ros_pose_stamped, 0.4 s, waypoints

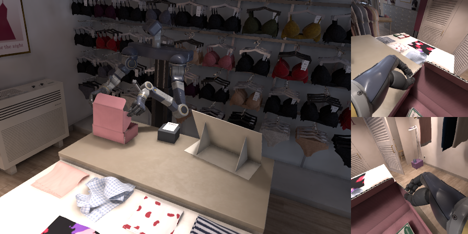R 596 -112 195, 62 45 -64, 64 -77 8, 0, tips 17 40 124, 24 55 125, 6 52 124, -10 43 56, -22 42 51. L 585 134 196, 66 -39 -64, -57 -82 -9, 0, tips 17 -38 124, 19 -52 126, 8 -50 123, -10 -43 56, -22 -42 51. Base. Camera 1718 936 820, -83 -36 -41, -43 90 7
right_pose: {position: {x: 0.5961, y: -0.1120, z: 0.1951}, orientation: {x: -0.846, y: -0.324, z: -0.408, w: 0.110}}
right_gripper: {position: 0.0000}
right_thumb: {thumb_x: 0.0173, thumb_y: 0.0404, thumb_z: 0.1237}
right_index: {index_x: 0.0241, index_y: 0.0554, index_z: 0.1252}
right_middle: {middle_x: 0.0063, middle_y: 0.0517, middle_z: 0.1240}
right_ring: {ring_x: -0.0100, ring_y: 0.0431, ring_z: 0.0558}
right_little: {little_x: -0.0218, little_y: 0.0417, little_z: 0.0509}
left_pose: {position: {x: 0.5852, y: 0.1339, z: 0.1958}, orientation: {x: 0.860, y: -0.288, z: 0.413, w: 0.088}}
left_gripper: {position: 0.0000}
left_thumb: {thumb_x: 0.0167, thumb_y: -0.0377, thumb_z: 0.1241}
left_index: {index_x: 0.0193, index_y: -0.0521, index_z: 0.1255}
left_middle: {middle_x: 0.0076, middle_y: -0.0499, middle_z: 0.1235}
left_ring: {ring_x: -0.0103, ring_y: -0.0427, ring_z: 0.0561}
left_little: {little_x: -0.0220, little_y: -0.0420, little_z: 0.0510}
base: {forward: 0.0000, left: 0.0000, turn_left: 0.000}

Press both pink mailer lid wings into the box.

right_pose: {position: {x: 0.5926, y: -0.1021, z: 0.1947}, orientation: {x: -0.849, y: -0.316, z: -0.409, w: 0.107}}
right_thumb: {thumb_x: 0.0148, thumb_y: 0.0654, thumb_z: 0.1113}
right_index: {index_x: 0.0202, index_y: 0.0396, index_z: 0.1179}
right_middle: {middle_x: 0.0055, middle_y: 0.0430, middle_z: 0.1195}
right_ring: {ring_x: -0.0103, ring_y: 0.0425, ring_z: 0.0559}
right_little: {little_x: -0.0210, little_y: 0.0408, little_z: 0.0518}
left_pose: {position: {x: 0.5910, y: 0.1349, z: 0.1952}, orientation: {x: 0.852, y: -0.306, z: 0.412, w: 0.103}}
left_thumb: {thumb_x: 0.0126, thumb_y: -0.0648, thumb_z: 0.1113}
left_index: {index_x: 0.0197, index_y: -0.0356, index_z: 0.1182}
left_middle: {middle_x: 0.0048, middle_y: -0.0388, middle_z: 0.1174}
left_ring: {ring_x: -0.0107, ring_y: -0.0422, ring_z: 0.0559}
left_little: {little_x: -0.0215, little_y: -0.0416, little_z: 0.0512}
base: {forward: 0.0001, left: 0.0000, turn_left: 0.000}
